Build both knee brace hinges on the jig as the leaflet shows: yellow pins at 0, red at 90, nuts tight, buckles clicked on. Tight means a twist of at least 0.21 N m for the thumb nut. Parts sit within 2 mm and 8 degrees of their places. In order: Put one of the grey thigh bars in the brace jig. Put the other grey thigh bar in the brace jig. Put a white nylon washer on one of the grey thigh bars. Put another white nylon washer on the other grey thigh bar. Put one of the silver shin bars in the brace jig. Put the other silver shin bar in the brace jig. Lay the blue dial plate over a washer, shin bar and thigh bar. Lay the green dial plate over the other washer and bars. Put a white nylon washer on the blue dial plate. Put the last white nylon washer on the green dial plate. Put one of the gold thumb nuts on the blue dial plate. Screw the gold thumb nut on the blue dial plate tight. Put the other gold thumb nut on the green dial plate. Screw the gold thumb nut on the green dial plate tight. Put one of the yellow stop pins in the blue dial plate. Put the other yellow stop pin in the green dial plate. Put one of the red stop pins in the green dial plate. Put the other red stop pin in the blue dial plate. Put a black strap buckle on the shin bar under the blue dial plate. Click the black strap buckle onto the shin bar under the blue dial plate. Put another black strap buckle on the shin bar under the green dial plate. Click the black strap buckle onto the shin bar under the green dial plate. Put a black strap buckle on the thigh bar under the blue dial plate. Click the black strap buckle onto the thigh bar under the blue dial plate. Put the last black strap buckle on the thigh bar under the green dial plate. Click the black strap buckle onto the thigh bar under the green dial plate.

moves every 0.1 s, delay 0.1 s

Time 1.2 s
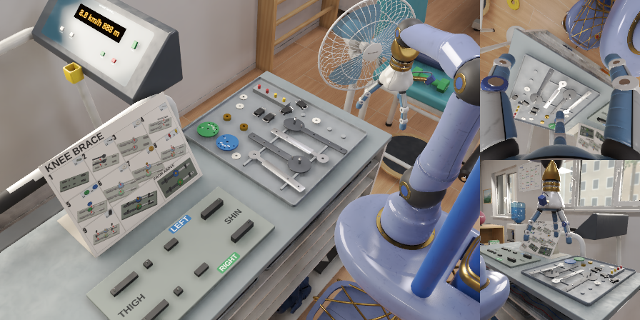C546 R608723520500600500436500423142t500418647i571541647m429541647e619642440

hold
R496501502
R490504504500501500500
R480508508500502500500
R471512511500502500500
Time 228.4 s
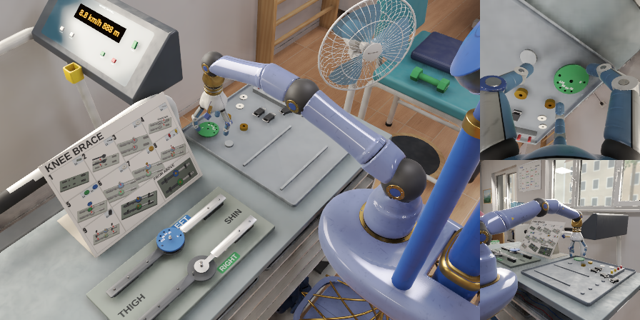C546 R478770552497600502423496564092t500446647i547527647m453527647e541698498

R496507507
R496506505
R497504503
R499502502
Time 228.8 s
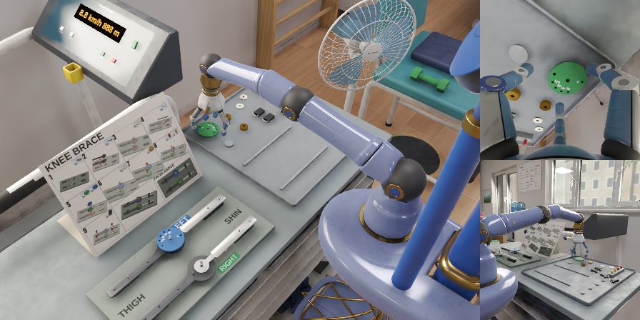C546 R476773555497600503423496564092t500446647i547527647m453527647e540706500

hold
hold
hold
hold
R499500500t500502500i497498500m503499500
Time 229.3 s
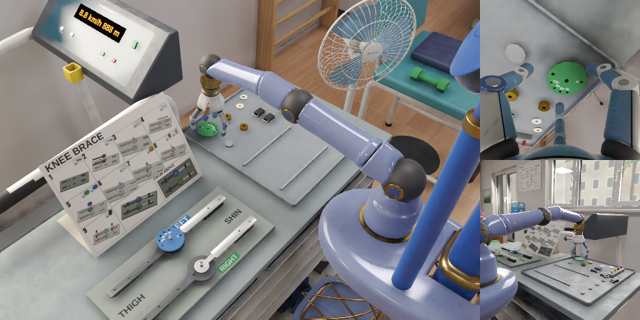C546 R476774555497600503423496564092t500446647i547527647m453527647e540708501

R499502501t500506500i492496500m508496500
R499504501t500502500i498499500m503499500
R499505501t500499500i502501500m499501500
R499505500t500498500
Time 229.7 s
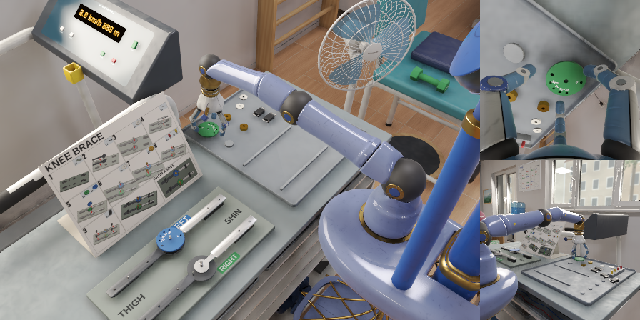C546 R476775556497600503423496564083t500449647i542525647m458525647e539710501

R498505501
R499505501
R500506501
R499504500
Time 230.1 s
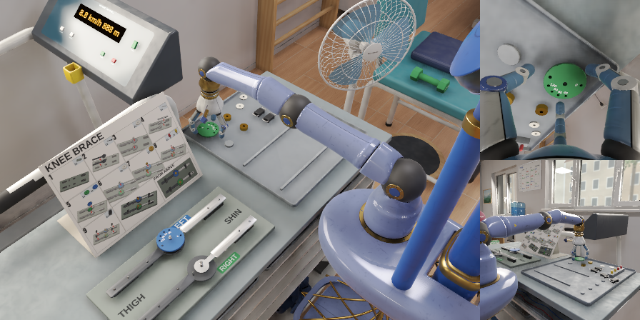C546 R475777556497600503423496564089t500447647i545526647m455526647e539713502

R499504500
R500503500
R501502500
hold
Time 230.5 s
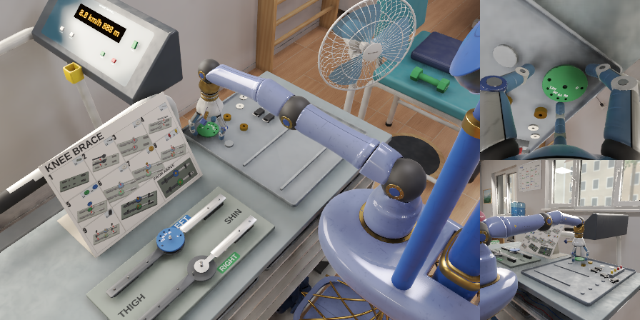C546 R475779556497600503423496564089t500447647i546526647m455526647e539715502

hold
R500500500
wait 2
R499500500
Rt500503500i498499500m502498500
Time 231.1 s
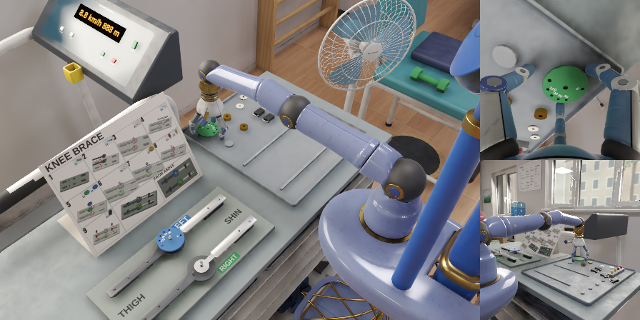C546 R475780556497600503423496564089t500447647i546526647m455526647e539714502

R500501501t500505500i496497500m504497500
Rt500505500
R500500500t500505500i496497500m504498500
Rt500505500i500501500m500501500
